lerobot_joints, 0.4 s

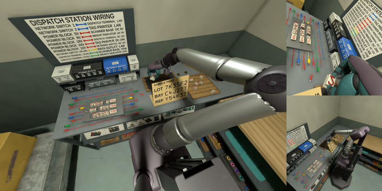R joints 97 33 86 110 3 45 -70, 453 -90 293, 10 -2 -99, 65 75 5, 13, tips 15 26 124, 15 63 125, 7 45 63, -10 43 56, -22 42 51. Torso joints 758. Base. Camera 8 129 772, 54 -18 -82, -32 -95 0
{"j1.pos": 96.8, "j2.pos": 32.6, "j3.pos": 86.0, "j4.pos": 110.1, "j5.pos": 2.6, "j6.pos": 45.3, "j7.pos": -70.3, "grip.pos": 13, "thumb_x.pos": 15.1, "thumb_y.pos": 26.1, "thumb_z.pos": 124.2, "index_x.pos": 15.1, "index_y.pos": 63.5, "index_z.pos": 125.3, "middle_x.pos": 6.8, "middle_y.pos": 44.6, "middle_z.pos": 62.6, "ring_x.pos": -10.4, "ring_y.pos": 43.0, "ring_z.pos": 55.9, "little_x.pos": -22.0, "little_y.pos": 41.7, "little_z.pos": 51.3, "t1.pos": 758.2, "forward.pos": 0.0, "left.pos": 0.0, "turn_left.pos": 0.0}

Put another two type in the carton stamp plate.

{"j1.pos": 65.5, "j2.pos": 44.2, "j3.pos": 84.4, "j4.pos": 101.5, "j5.pos": -4.1, "j6.pos": 59.0, "j7.pos": -82.1, "grip.pos": 0, "thumb_x.pos": 16.2, "thumb_y.pos": 43.8, "thumb_z.pos": 119.4, "index_x.pos": 17.6, "index_y.pos": 45.9, "index_z.pos": 119.5, "middle_x.pos": 6.8, "middle_y.pos": 44.6, "middle_z.pos": 62.6, "ring_x.pos": -10.6, "ring_y.pos": 43.3, "ring_z.pos": 55.6, "little_x.pos": -21.4, "little_y.pos": 40.9, "little_z.pos": 51.6, "t1.pos": 758.2, "forward.pos": 0.0, "left.pos": 0.0, "turn_left.pos": 0.0}
